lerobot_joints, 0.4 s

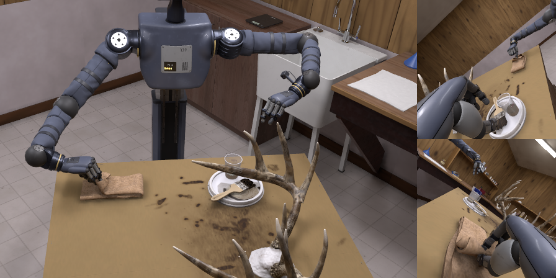R joints 40 41 -18 54 113 -94 -89, 562 -313 970, 7 55 -83, 11 83 55, 0, tips 15 32 124, 17 49 125, 7 45 63, -10 43 56, -22 41 51. L joints 65 91 -68 111 146 -46 -67, 458 299 1123, 22 -41 -88, -42 78 -47, 16, tips 15 -25 124, 15 -69 125, 6 -43 74, -10 -40 66, -21 -39 59. Torso joints 758. Camera 1939 -231 2068, -81 17 -56, 17 98 6
{"right_j1.pos": 40.4, "right_j2.pos": 40.5, "right_j3.pos": -17.5, "right_j4.pos": 54.1, "right_j5.pos": 112.6, "right_j6.pos": -94.2, "right_j7.pos": -89.0, "right_grip.pos": 0, "right_thumb_x.pos": 14.8, "right_thumb_y.pos": 31.9, "right_thumb_z.pos": 123.9, "right_index_x.pos": 17.5, "right_index_y.pos": 48.9, "right_index_z.pos": 124.8, "right_middle_x.pos": 6.6, "right_middle_y.pos": 44.8, "right_middle_z.pos": 62.9, "right_ring_x.pos": -9.8, "right_ring_y.pos": 43.4, "right_ring_z.pos": 55.6, "right_little_x.pos": -21.8, "right_little_y.pos": 41.4, "right_little_z.pos": 51.2, "left_j1.pos": 65.1, "left_j2.pos": 90.7, "left_j3.pos": -67.6, "left_j4.pos": 110.8, "left_j5.pos": 145.8, "left_j6.pos": -45.8, "left_j7.pos": -67.0, "left_grip.pos": 17, "left_thumb_x.pos": 14.9, "left_thumb_y.pos": -25.0, "left_thumb_z.pos": 124.5, "left_index_x.pos": 15.1, "left_index_y.pos": -68.7, "left_index_z.pos": 125.4, "left_middle_x.pos": 6.4, "left_middle_y.pos": -43.3, "left_middle_z.pos": 74.1, "left_ring_x.pos": -9.7, "left_ring_y.pos": -40.1, "left_ring_z.pos": 66.2, "left_little_x.pos": -21.1, "left_little_y.pos": -39.1, "left_little_z.pos": 59.4, "t1.pos": 758.4}

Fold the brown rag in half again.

{"right_j1.pos": 40.5, "right_j2.pos": 39.9, "right_j3.pos": -17.2, "right_j4.pos": 50.9, "right_j5.pos": 112.9, "right_j6.pos": -94.9, "right_j7.pos": -91.6, "right_grip.pos": 0, "right_thumb_x.pos": 17.2, "right_thumb_y.pos": 48.4, "right_thumb_z.pos": 118.5, "right_index_x.pos": 20.1, "right_index_y.pos": 32.5, "right_index_z.pos": 117.1, "right_middle_x.pos": 6.6, "right_middle_y.pos": 44.6, "right_middle_z.pos": 63.1, "right_ring_x.pos": -9.9, "right_ring_y.pos": 43.0, "right_ring_z.pos": 55.5, "right_little_x.pos": -21.5, "right_little_y.pos": 41.4, "right_little_z.pos": 51.2, "left_j1.pos": 65.1, "left_j2.pos": 90.7, "left_j3.pos": -67.6, "left_j4.pos": 110.8, "left_j5.pos": 145.8, "left_j6.pos": -45.8, "left_j7.pos": -67.0, "left_grip.pos": 16, "left_thumb_x.pos": 15.0, "left_thumb_y.pos": -24.9, "left_thumb_z.pos": 124.4, "left_index_x.pos": 14.9, "left_index_y.pos": -68.8, "left_index_z.pos": 125.4, "left_middle_x.pos": 6.4, "left_middle_y.pos": -43.5, "left_middle_z.pos": 73.7, "left_ring_x.pos": -9.7, "left_ring_y.pos": -40.5, "left_ring_z.pos": 66.1, "left_little_x.pos": -20.6, "left_little_y.pos": -38.8, "left_little_z.pos": 59.3, "t1.pos": 758.4}
